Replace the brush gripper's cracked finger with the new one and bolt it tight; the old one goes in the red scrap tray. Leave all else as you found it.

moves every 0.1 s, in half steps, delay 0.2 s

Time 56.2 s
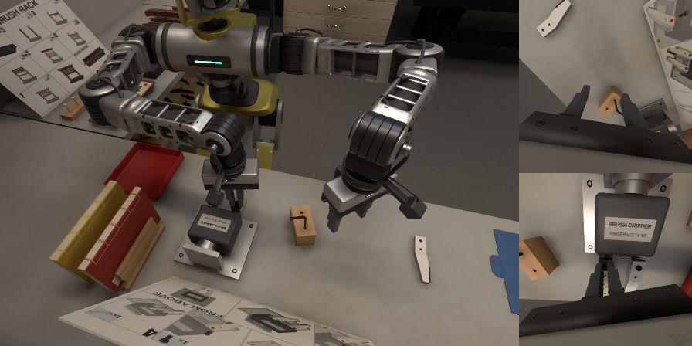C550 R483642344500600500400500491009e418591376 L539625321500600500412500453055e576582381

R500498500500414500500e500502500
R500498500500458500500
hold
hold
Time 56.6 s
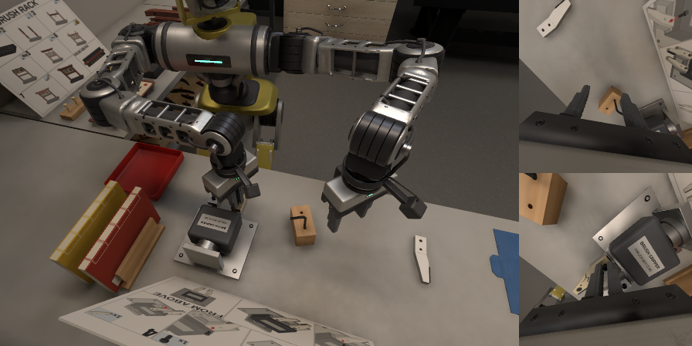C550 R483642344500600500435500424009e419591375 L539625321500600500412500453055e576581381

R500482500
R499464498 L498500501500502500500
R494456499500504500500 L484500509497508500500
R484454499500508500500 L464502519497514500500
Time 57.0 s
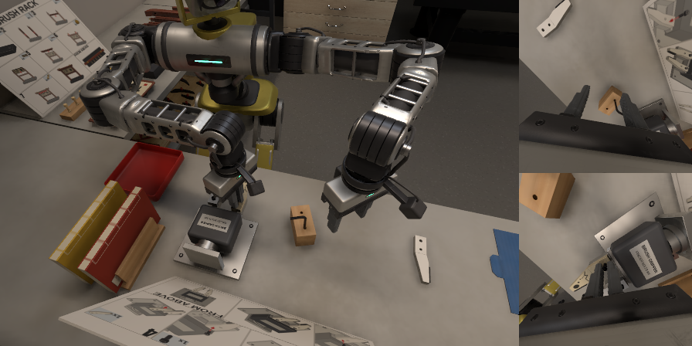C550 R483640344500600500439500421009e419591376 L539625321500600500412500453055e576581381

R462450498500520500500 L444502531496524501500
R438446496500534500500 L424502541494532502500
R420440496500544500500e433466507 L411504548494536502500e490490493
R414436494500548500500e431462514 L403506551493538500500
